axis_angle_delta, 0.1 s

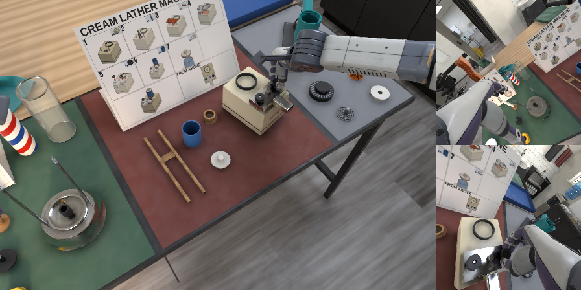R 668 -394 135, 0 0 -100, 90 -44 0, 16, tips 15 31 124, 24 62 125, 6 62 125, -10 43 56, -22 41 51. L 564 233 409, 0 0 -100, -100 0 0, 96, tips 15 12 123, 21 -106 124, 4 -106 125, -13 -107 122, -28 -104 102. Camera 227 82 794, 45 -29 -84, -54 -84 0

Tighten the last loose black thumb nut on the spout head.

right position: 0.0 0.1 0.0; rotation: 0.00 0.00 -1.00 9.0; gripper: 0.1; thumb: 0.4 1.5 -0.4; index: -0.1 -0.7 -0.2; middle: 0.0 -0.6 -0.2; ring: 0.0 0.0 0.0; little: 0.0 0.0 0.0
left position: 0.0 0.0 0.0; rotation: -0.93 -0.36 -0.11 0.1
